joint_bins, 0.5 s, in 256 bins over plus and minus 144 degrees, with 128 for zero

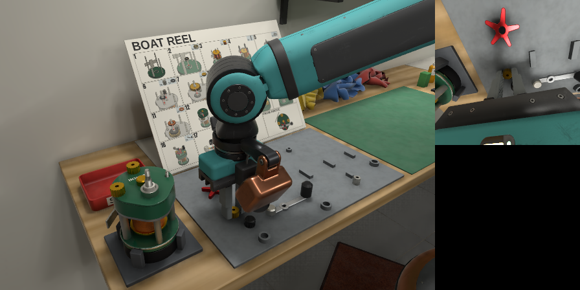R joints -19 9 102 0 68 -120, 693 216 16, 0 0 -100, -65 -76 0, 19. Camera 579 667 409, 26 -83 -49, -96 -29 -2

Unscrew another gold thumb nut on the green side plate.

128 128 128 128 128 128 68
